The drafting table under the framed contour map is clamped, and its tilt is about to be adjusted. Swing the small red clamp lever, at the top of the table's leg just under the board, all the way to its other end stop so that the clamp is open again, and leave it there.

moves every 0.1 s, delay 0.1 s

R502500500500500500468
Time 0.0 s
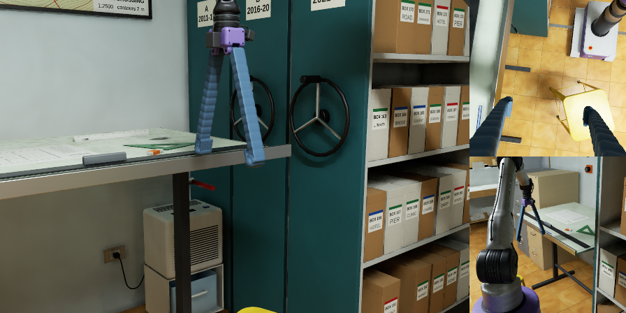C510 R496552539500600500560500420190e599396547

R502501502501500501500
R503504503502500502460
R505505503502500502468
R506506504503500502460
R506508505504500503467
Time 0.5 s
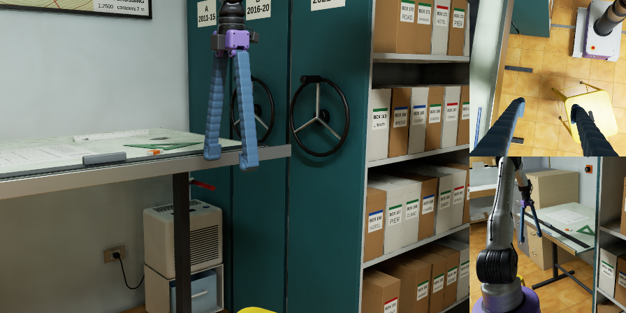C510 R497554540498600503560504420115e600395546

R507508505505500504463
R508508507505500504500
R508509507505500504463
R509510507506500504500
R509511507506500504464
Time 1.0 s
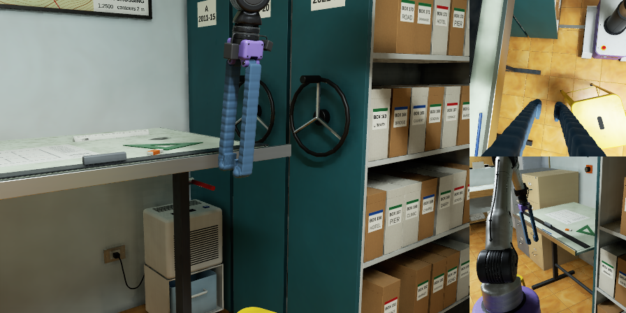C510 R501559542491599512560515421030e605391543

R509511508507500505500
R509511509507500505500
R510511509507500505500
R510512511507500505500
R510513513508500506500
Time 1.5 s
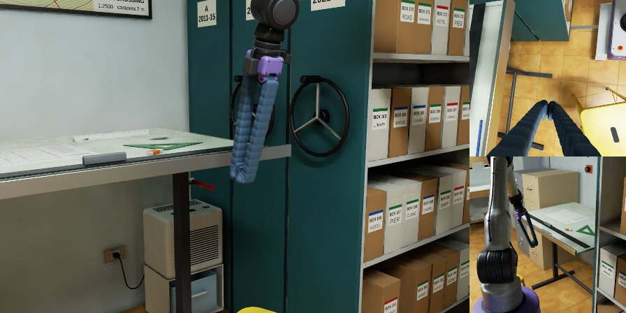C510 R505565547482596523558530424000e608388538

R510513513508500506500
R510513515508500506500
R510512517508500506500
R510512518509500506500
R509513520509500506500
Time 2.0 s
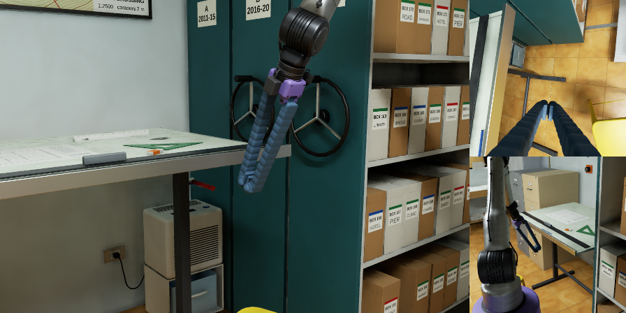C510 R510571554472589536554546429000e609388533

R508513521509501507500
R508512521509501507500
R508511523509500507500
R508512524509500507500
R507511525509500507500
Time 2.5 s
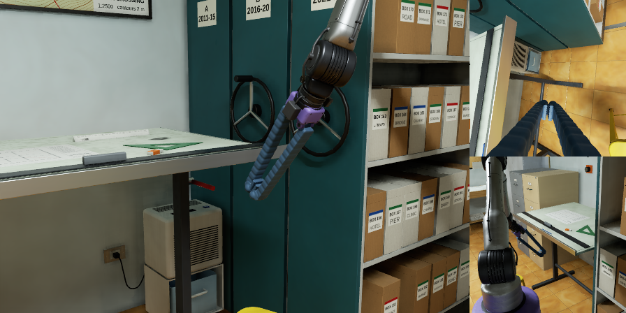C510 R515578565462579549548562437000e604393528

R507511525510500507500
R506511527509500507500
R506509527509501507500
R505509528509501507500
R503510527509500507500
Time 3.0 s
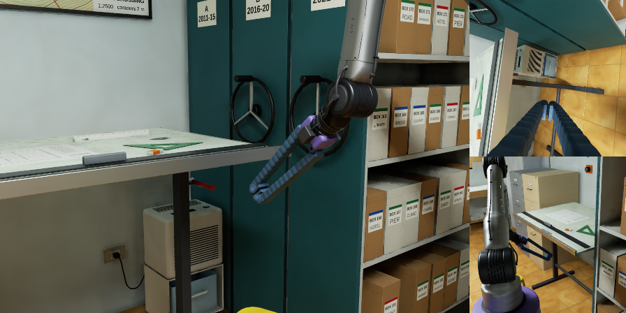C510 R518584579453564561538577449000e592408523

R502510528509500506500
R502509529509500506500
R500508529509500507500
R499507529508500507500
R498507530508500506500
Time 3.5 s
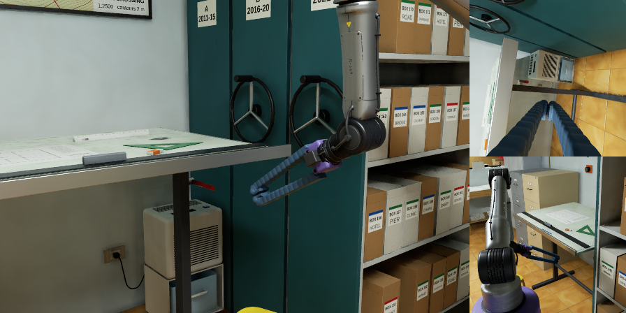C510 R518589594447549569529587461000e579427524

R497508530508500506500
R496508529507500506500
R496507528507500506500
R496506528507500506500
R494506527507500505500
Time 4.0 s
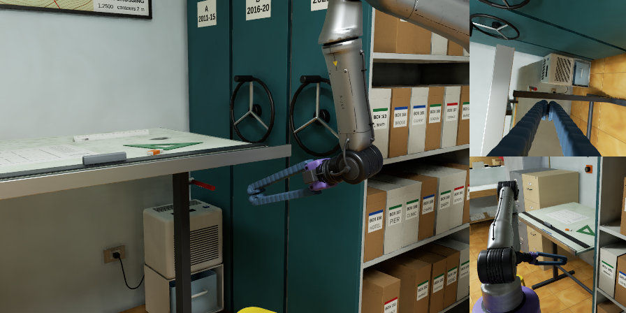C510 R515592609443535575521594472000e569446532

R494504528506500505500
R493502528506499505500
R491502527506499504500
R490502525505500504500
R490502523504499504500
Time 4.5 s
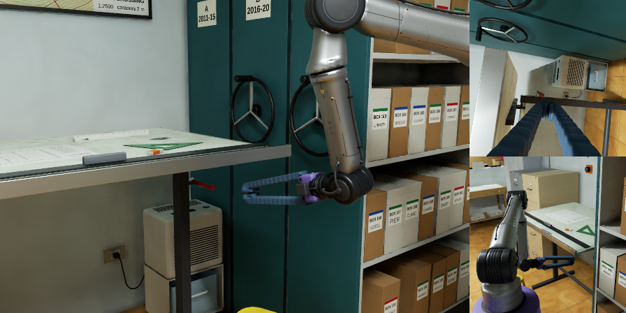C510 R511594622442524578515597481000e564458541

R490502523504499504500
R490501523504499504500
R490500522504499503500
R491500521503500502500
R491501520503500502500
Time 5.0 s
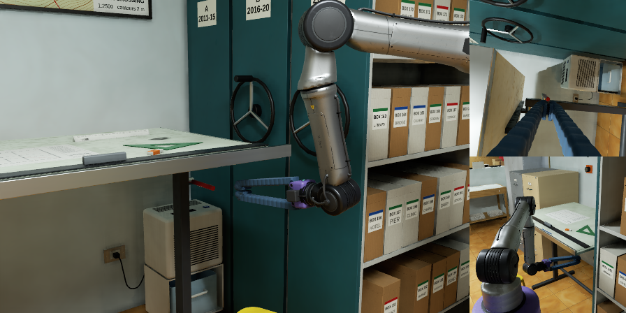C510 R505594634440515579509599488000e561468552

R492501518503499502500
R493501518502499502500
R492500516501499502500
R492501514501499501500
R492501512501500501500
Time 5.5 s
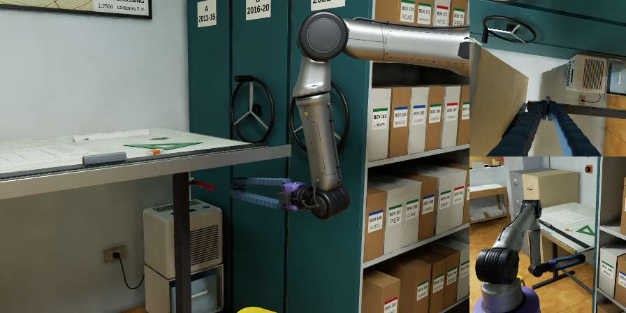C510 R500595643440510579506599492000e561474562

R493500510
R496500507
R499499505500499500500
R501499501
hold
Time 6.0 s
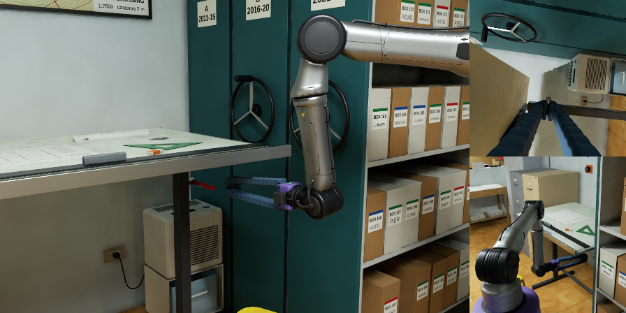C510 R498594646440509579505600493000e561475566

hold
hold
hold
R502501501
hold
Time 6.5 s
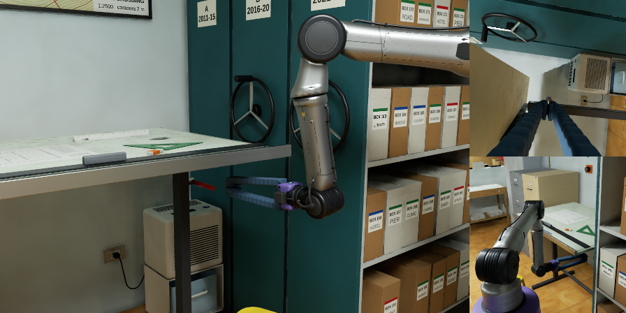C510 R498594646440509579505600493000e561475566

hold
R500500501
R499499503
R498497506
R496496509
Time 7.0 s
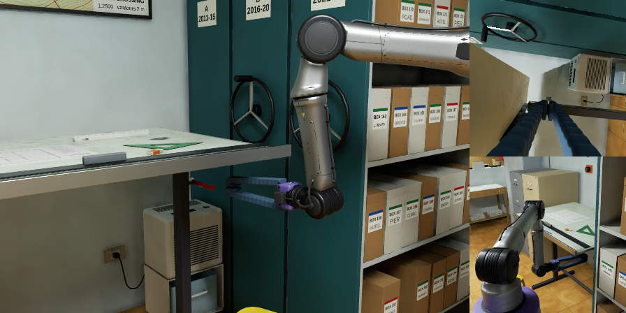C510 R497594647440509579505600493000e561474567

R494496510500500501500
R492496512
R492495515501500500500
R491494517
R490495516
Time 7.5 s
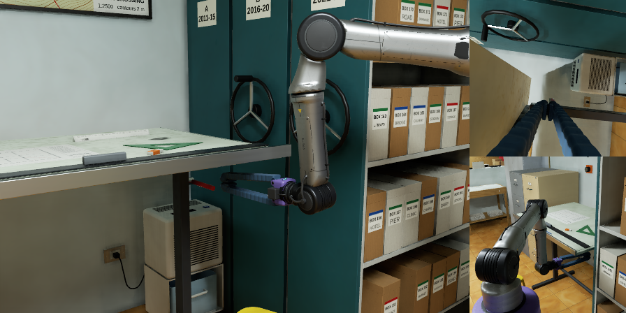C510 R493591653440508580505600494000e562473571

R490495516500499501500
R490495517
R489496517
R488497517501500500500
R488497518
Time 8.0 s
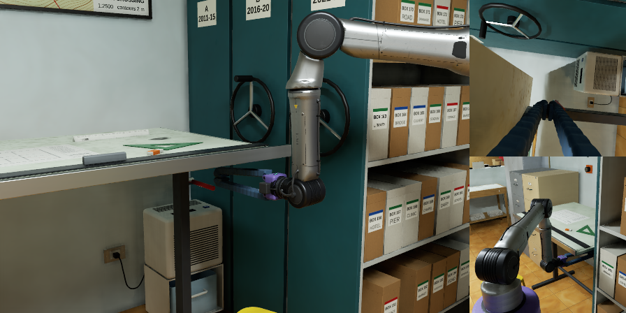C510 R487589662440507579504600495000e563472578

R489498518
R491498517500499501500
R491501516
R492502513
R494501511
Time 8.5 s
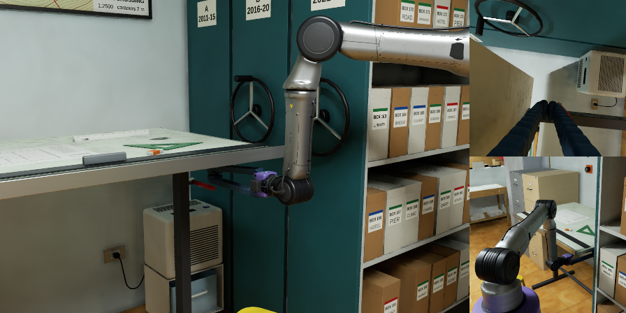C510 R480588671440505580503600496000e565474586

R495500510
R496500508
hold
hold
hold
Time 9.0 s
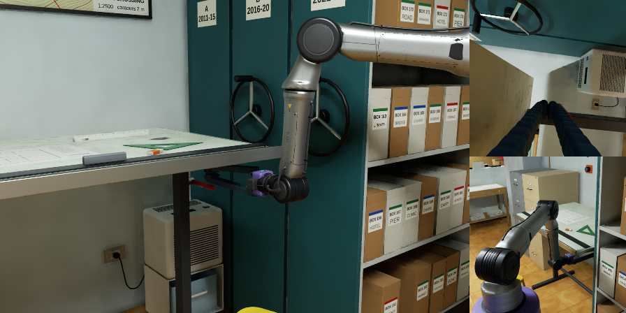C510 R478588674439505579503600495000e565474588

R501500501
hold
R500502499
R500504497
R500505497
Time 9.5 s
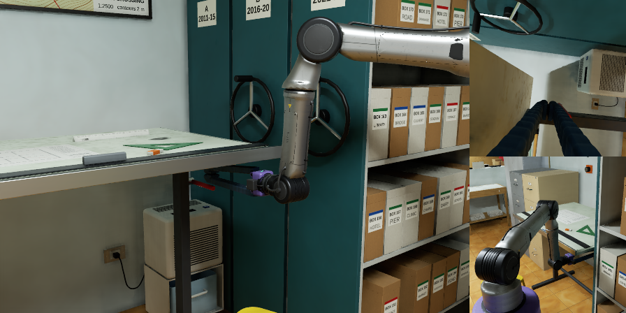C510 R478589674439506579503600495000e565474588

R501505499
R502505500
R502505501
R501506501
R501507501501500500500
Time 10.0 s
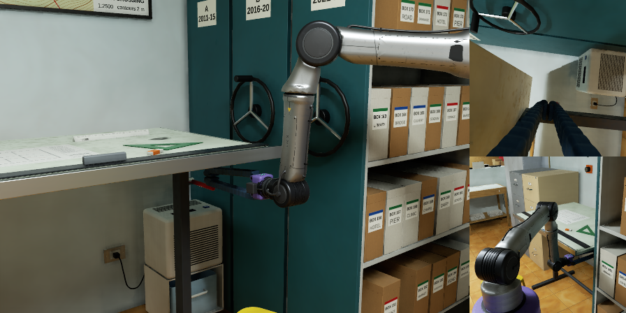C510 R478591673439505579503600496000e564477587

R502507500
R502507499500500501500
R503506499500500501500
R502506499
R502506500501500500500
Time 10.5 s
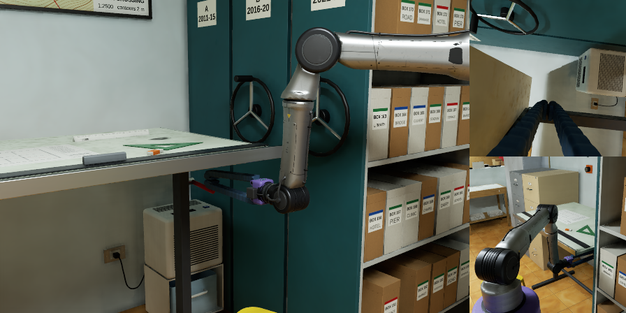C510 R478594673440504580502600497000e564481587

R501507499
R501509499
R501506500
R501506501500500501500
R501506501
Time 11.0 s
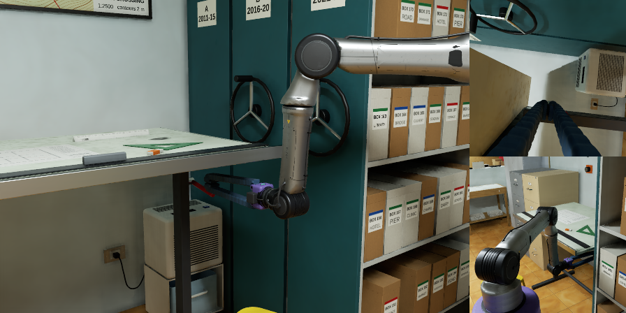C510 R478597672440503580502600498000e563485586

R501507501501500500500
R501506501
R501506501
R501504501500499501500
R501505500
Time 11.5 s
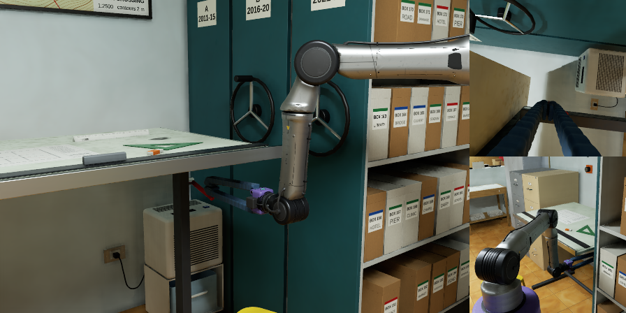C510 R478600672440501580501600499000e563489586

R501506501501500501500
R501505501
R501506502
R500505502
R500505502
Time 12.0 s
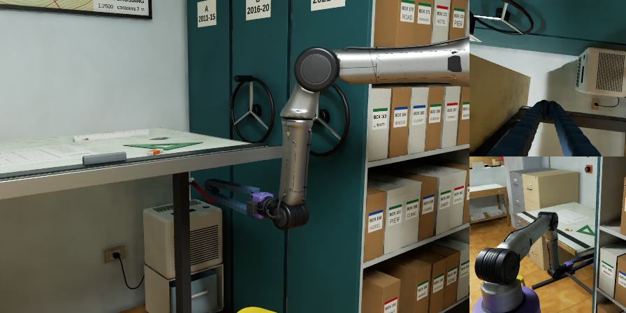C510 R478603673439500580500600500000e563494587

R500505502501500501500
R501506502
R501507502
R500504501
R500504501
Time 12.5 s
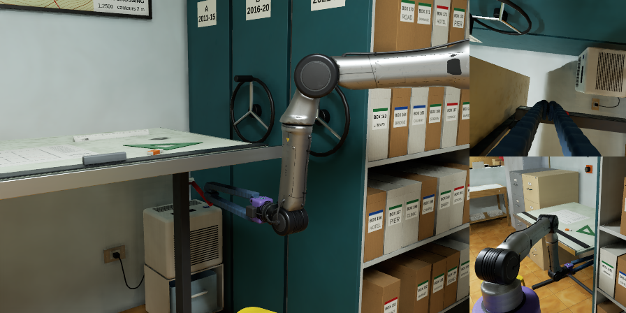C510 R478605673440498580499600501000e563498587

R500506501501500500500
R500506502
R500506502
R500504502500500501500
R499505502
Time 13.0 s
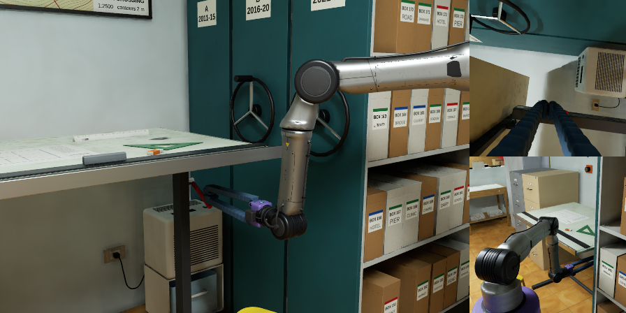C510 R477608674440497580499600502000e563502587

R499506502501499501500
R500505501
R501505502
R500504502
R500505503500500500500
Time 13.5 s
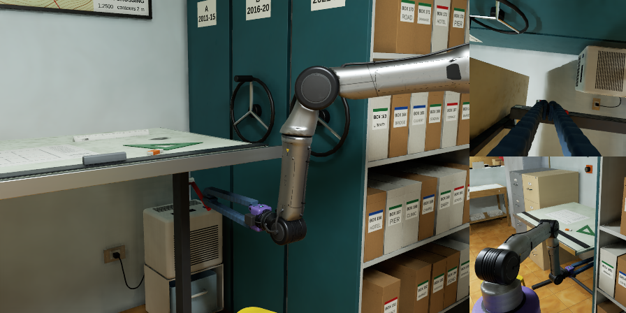C510 R476610674439496579497600503000e564506588

R500505503501500501500
R500504502
R501505503
R501505503500500500500
R500505502
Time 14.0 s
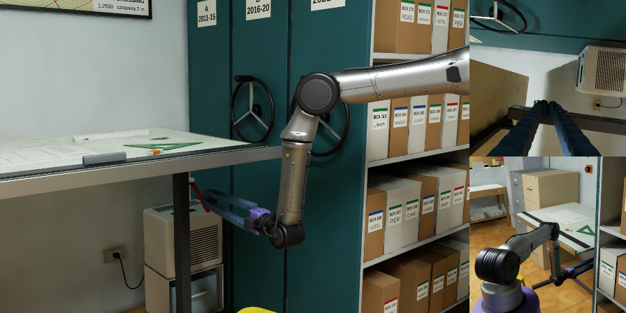C510 R476613676439494579496600504000e564511588

R499504502501500500500
R499504502501500501500
R500505502
hold
hold
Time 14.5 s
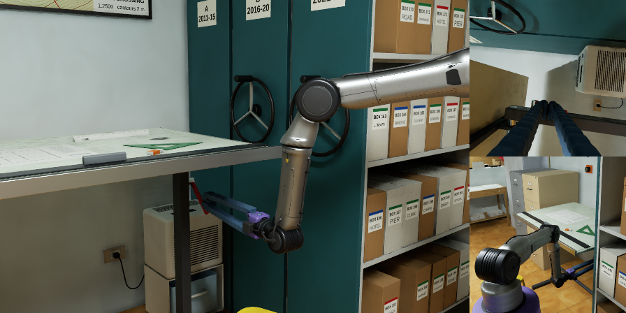C510 R475615676440493579495600505000e565515588

hold
hold
R500502501
R500503502
R500503503
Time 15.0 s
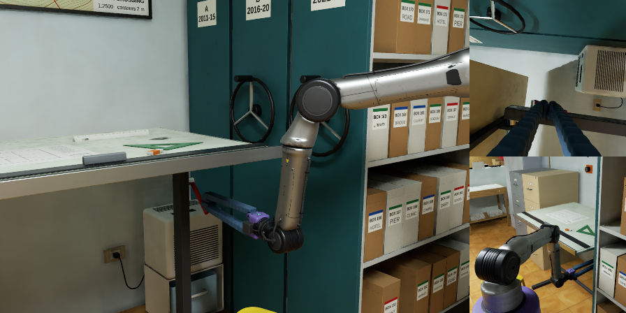C510 R475616676440493579496600505000e565515588

R499503503501500500500
R499503503
R499503503
R499503503500500501500
R499504503
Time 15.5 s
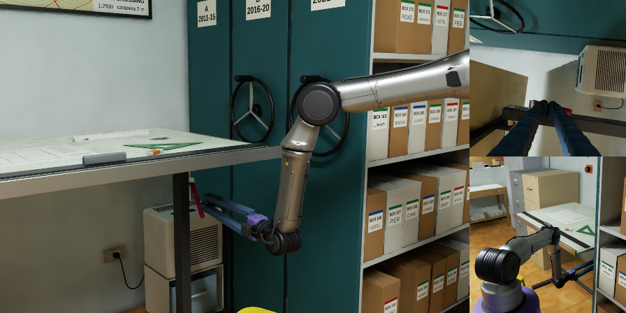C510 R474617678440492580495600506000e566518589

R500504502
R500503502501499500500
R500504503
R500504504500500501500
R500503503500500501500
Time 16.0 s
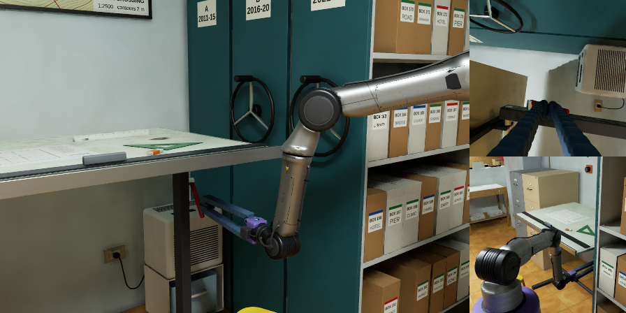C510 R473619679440491579495600507000e567522590

R500503503
R500502504
R500502503501500500500
R499503503
R499503503500500501500
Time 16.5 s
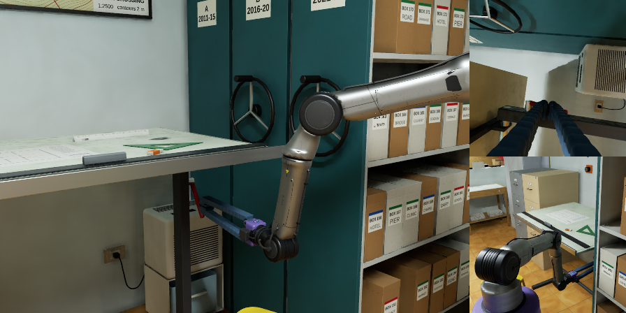C510 R472621680440490579494599508000e568526590

R500503503500500501500
R500503503
R499503503
R499502503
R498503504501499500500
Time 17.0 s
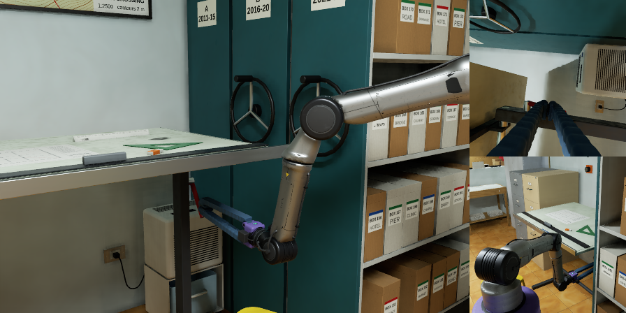C510 R472622681440489579493599509000e568528591

R501500500500500500500
hold
hold
hold
hold
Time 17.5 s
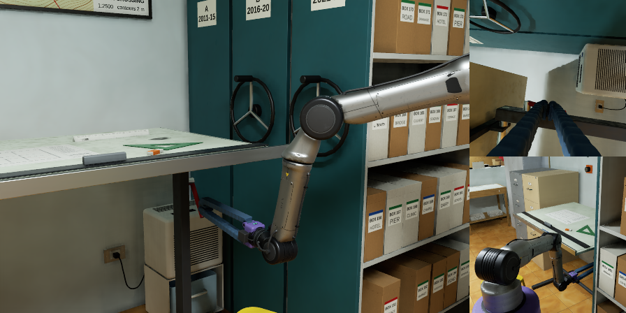C510 R472622681440489579493599509000e568528591

hold
R500500501
R500501502501499500500
R499502503
hold
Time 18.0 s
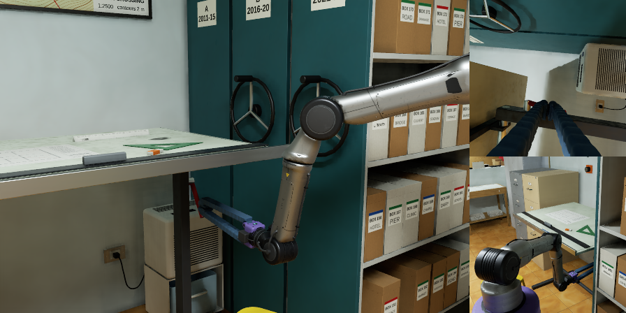C510 R472621681439488579493599509000e568528591

R499503504
R498503504
R498504505
R501501501
hold
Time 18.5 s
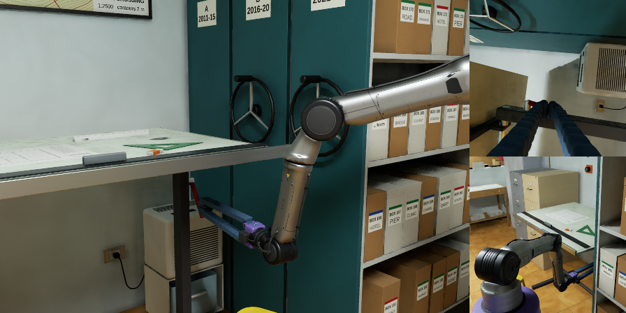C510 R472622681439488579493599509000e568528591

hold
hold
hold
hold
R502499500
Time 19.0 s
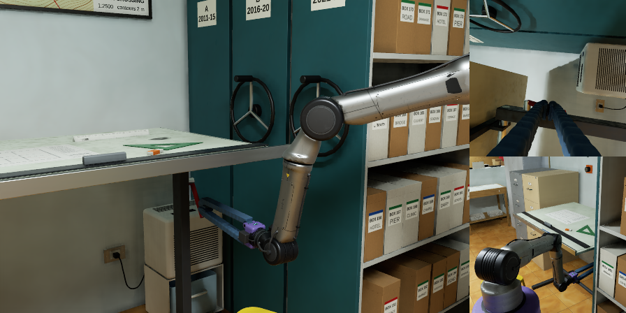C510 R472622681439488579493599509000e568528591

R503499499
R505498496
R506498494
R507497492499500500500
R509497491
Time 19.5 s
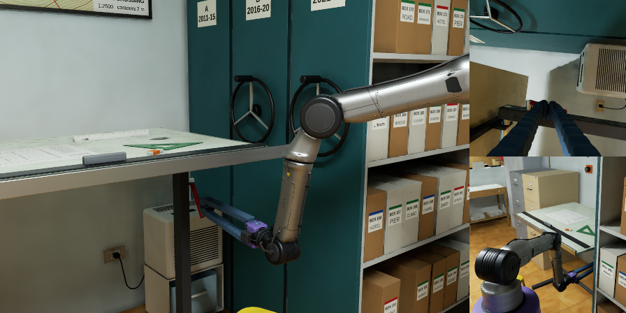C510 R474621679439489578493599509000e568527591

R509496490
R509497489500501499500
R510497487499501499500
R511497485
R513497483
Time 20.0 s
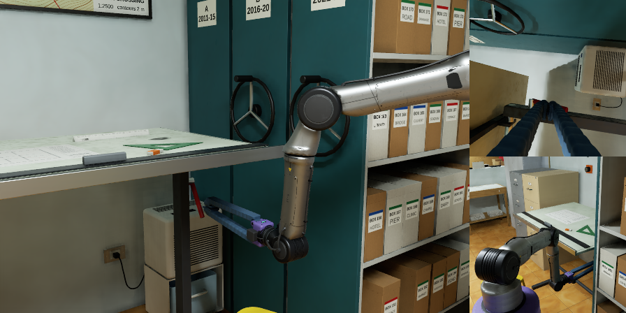C510 R479619671439492579495600507000e565519586

R514495481500501500500
R515495480499501499500
R517496479499501499515
R519496478499501500500
R519497475499501500525
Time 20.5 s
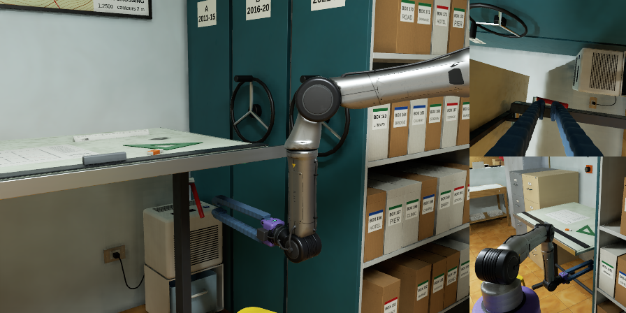C510 R486617661439494579497600505015e563514579

R520497474
R520497473500501500526
R521499473500501500500
R521500472500501500528
R521500472499501500500
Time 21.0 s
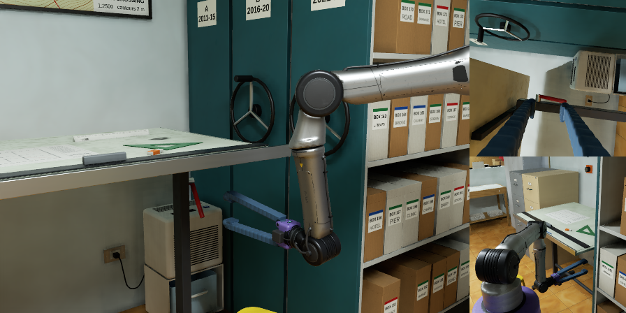C510 R497615646438497579498600503078e560509567

R522499472499501500530
R522499471
R522500470500502500530
R522499471499502499500
R522498472499501499528
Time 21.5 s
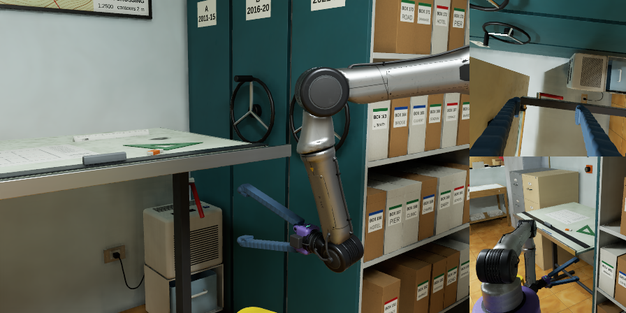C510 R508615630439499579499600500152e559507551

R522499473
R522499472500501500512
R522499473
R521499475499502500500
R520500476
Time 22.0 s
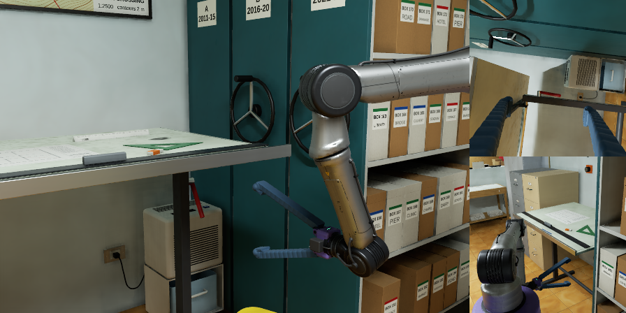C510 R521614613438502579501600498190e561505528

R519500476500501499500
R517501478500501499500
R516501480499501500500
R515501482
R513501484
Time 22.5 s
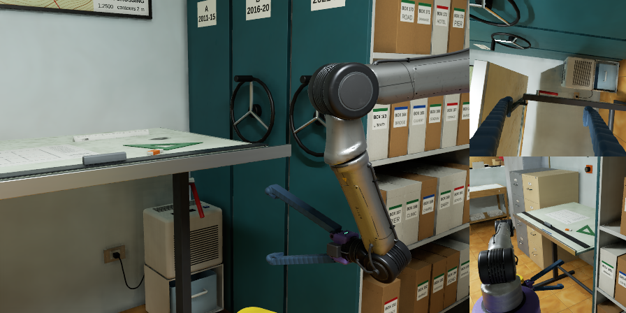C510 R529614602439504579502600497190e564505514

R511501487500501499500
R510500489
R508500491499501500500
R506501493
R503501496
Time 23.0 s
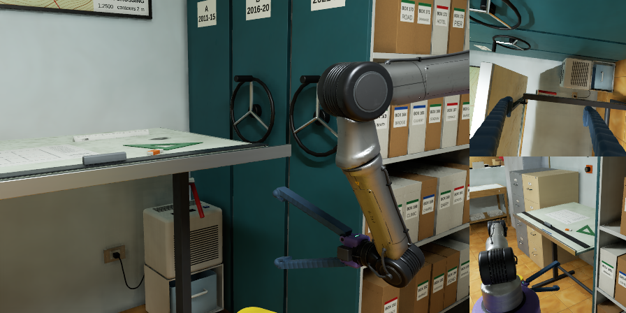C510 R533614595439505579503600496190e568505502

hold
hold
hold
hold
hold
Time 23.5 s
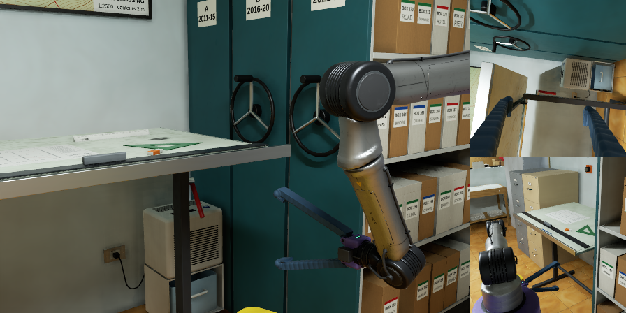C510 R534614594439505579503600496190e568505501

hold
hold
hold
hold
hold
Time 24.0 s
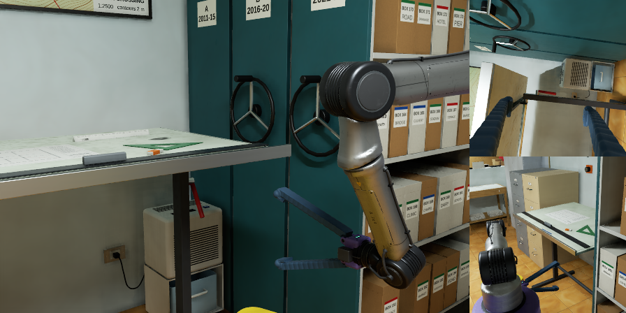C510 R534614594440505579503600496190e568505501

hold
hold
hold
hold
hold
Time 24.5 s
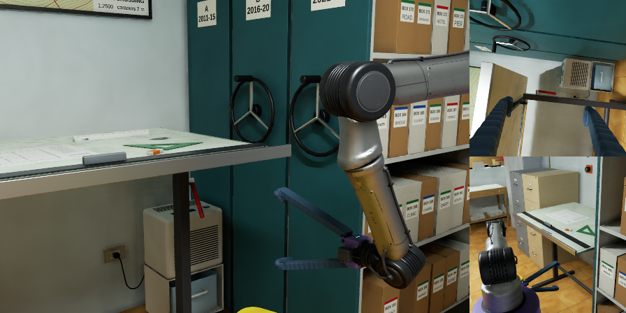C510 R534614594440505579503600496190e568505501

done
